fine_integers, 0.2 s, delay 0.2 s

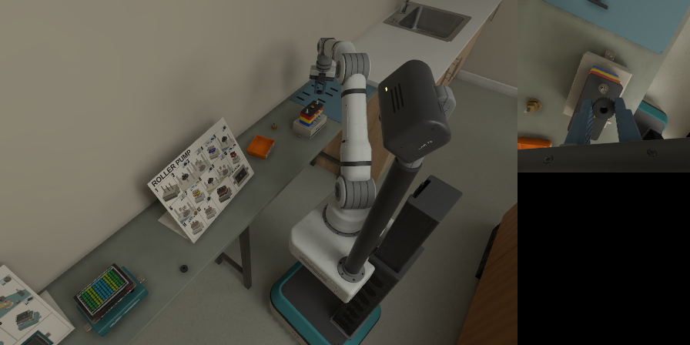R 554 -419 1077, 0 0 -100, -81 -58 0, 25. Base. Camera -185 663 1947, 48 -44 -75, -68 -73 0
55389,-41922,107678,27934,-14337,50,2472,0,0,0

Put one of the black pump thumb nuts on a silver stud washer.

55421,-41926,105044,27935,-14338,52,1199,10,0,-1
